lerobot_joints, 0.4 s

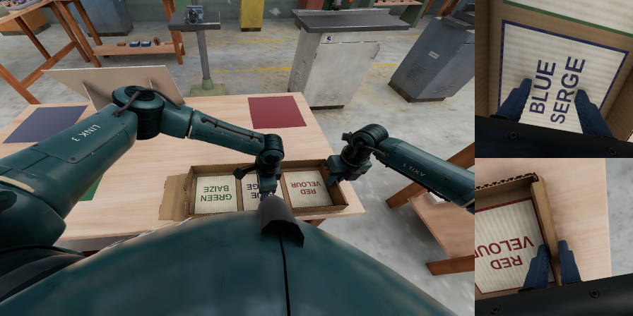R joints 54 46 -72 91 -114 82 28, 469 -254 32, 0 1 -100, 24 -97 -1, 15. L joints 77 8 -110 85 78 -67 6, 407 -18 15, 0 0 -100, 97 24 0, 60. Torso joints 483. Base. Head 10 52. Camera 102 13 564, 61 11 -79, 17 -98 0
{"right_j1.pos": 54.1, "right_j2.pos": 46.4, "right_j3.pos": -71.5, "right_j4.pos": 90.6, "right_j5.pos": -113.7, "right_j6.pos": 81.7, "right_j7.pos": 27.8, "right_grip.pos": 13, "left_j1.pos": 77.0, "left_j2.pos": 7.7, "left_j3.pos": -110.3, "left_j4.pos": 84.9, "left_j5.pos": 78.2, "left_j6.pos": -67.4, "left_j7.pos": 5.8, "left_grip.pos": 55, "t1.pos": 482.8, "forward.pos": 0.0, "left.pos": 0.0, "turn_left.pos": 0.0, "pan.pos": 10.0, "tilt.pos": 52.0}

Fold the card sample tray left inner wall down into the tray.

{"right_j1.pos": 54.5, "right_j2.pos": 46.3, "right_j3.pos": -71.6, "right_j4.pos": 90.7, "right_j5.pos": -113.9, "right_j6.pos": 82.3, "right_j7.pos": 27.5, "right_grip.pos": 4, "left_j1.pos": 75.9, "left_j2.pos": 7.3, "left_j3.pos": -110.9, "left_j4.pos": 83.6, "left_j5.pos": 77.7, "left_j6.pos": -66.5, "left_j7.pos": 5.3, "left_grip.pos": 55, "t1.pos": 482.3, "forward.pos": 0.1, "left.pos": 0.1, "turn_left.pos": 0.0, "pan.pos": 9.9, "tilt.pos": 51.9}
